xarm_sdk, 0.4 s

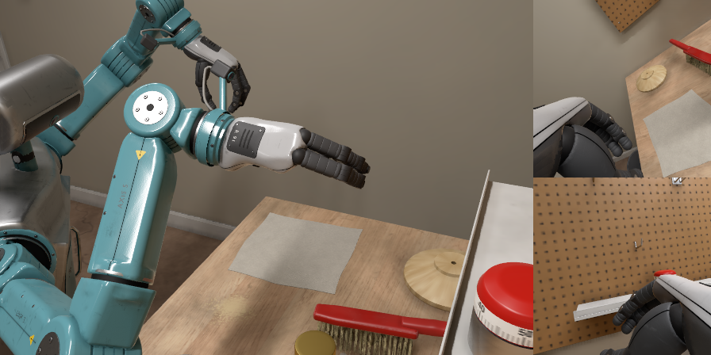R 562 -475 368, 85 -7 -52, 12 -93 34, 32, tips 15 23 125, 21 70 126, 4 70 125. L 529 8 284, 0 0 -100, -90 45 0, 26, tips 15 -27 124, 21 -66 125, 4 -69 125. Camera 330 -939 642, 25 84 -48, 95 -31 -5
right.set_servo_cartesian([561.6, -474.8, 367.5, 146.6, -51.8, 35.0])
right.set_gripper_position(280)
right.move_thumb(15.1, 23.1, 124.6)
right.move_index(20.9, 69.8, 125.7)
right.move_middle(4.3, 69.7, 125.4)
left.set_servo_cartesian([528.6, 8.2, 284.0, -180.0, -0.1, -116.5])
left.set_gripper_position(231)
left.move_thumb(15.4, -26.7, 123.5)
left.move_index(21.0, -66.3, 124.6)
left.move_middle(4.2, -69.3, 124.9)

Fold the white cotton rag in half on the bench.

right.set_servo_cartesian([579.7, -429.8, 346.2, 143.8, -45.0, 48.5])
right.set_gripper_position(281)
right.move_thumb(14.9, 23.0, 124.7)
right.move_index(20.8, 70.3, 125.8)
right.move_middle(4.3, 70.0, 125.5)
left.set_servo_cartesian([543.6, 8.4, 263.1, -180.0, 0.0, -125.3])
left.set_gripper_position(284)
left.move_thumb(15.3, -23.6, 124.4)
left.move_index(21.0, -70.7, 125.2)
left.move_middle(4.2, -70.2, 125.3)
